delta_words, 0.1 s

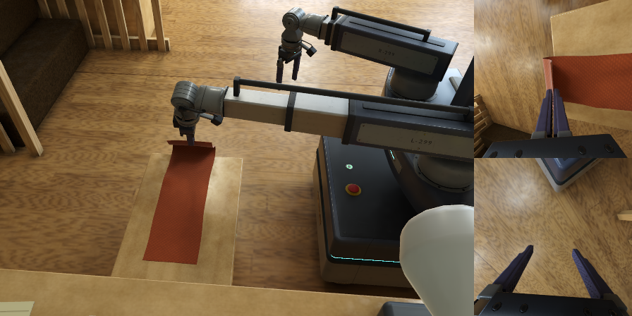R 186 819 1211, -1 100 0, -70 -1 -71, 80. L -134 804 875, -4 94 34, -8 34 -94, 2. Camera 1186, 0 71 71, 100 0 0

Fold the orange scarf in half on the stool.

R right 0 L left 3 up 14 near 46 tipaway 8 tipright 1 close 2
